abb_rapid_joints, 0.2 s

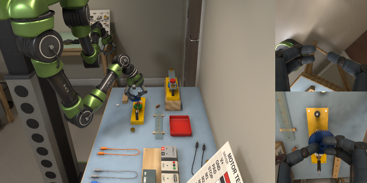R joints -56 8 113 -29 -95 -138, 366 121 132, -4 -1 -100, -100 -9 4, 6, tips 0 -12 129, 12 12 131, -12 11 131. L joints 95 22 94 35 -95 127, 100 759 142, 0 0 -100, 85 53 0, 22, tips 0 20 130, 12 -19 130, -12 -19 131. Torso joints 596. Base. Camera 499 -1005 851, -9 85 -51, 100 7 -5
T_ROB_R: MoveAbsJ [-56.2,8.2,113.2,-28.6,-95.0,-138.3], vmax, fine, tool0;
T_ROB_R: g_MoveTo 6.2;
T_ROB_R: Set_thumb [0.0,-11.7,128.6];
T_ROB_R: Set_index [11.5,11.8,131.1];
T_ROB_R: Set_middle [-11.5,11.5,130.9];
T_ROB_L: MoveAbsJ [94.7,22.5,94.3,35.1,-94.7,127.2], vmax, fine, tool0;
T_ROB_L: g_MoveTo 21.9;
T_ROB_L: Set_thumb [0.0,20.2,129.6];
T_ROB_L: Set_index [11.5,-18.6,130.2];
T_ROB_L: Set_middle [-11.5,-19.0,130.6];
Set_torso [596.5];
Set_base [0.0,0.0,0.0];

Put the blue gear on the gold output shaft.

T_ROB_R: MoveAbsJ [-54.8,7.6,110.7,-28.0,-91.4,-138.0], vmax, fine, tool0;
T_ROB_R: g_MoveTo 0.0;
T_ROB_R: Set_thumb [0.0,-8.7,127.7];
T_ROB_R: Set_index [11.5,8.6,129.6];
T_ROB_R: Set_middle [-11.5,8.2,129.4];
T_ROB_L: g_MoveTo 22.2;
T_ROB_L: Set_thumb [0.0,20.3,129.5];
T_ROB_L: Set_index [11.5,-18.7,130.2];
T_ROB_L: Set_middle [-11.5,-19.1,130.5];
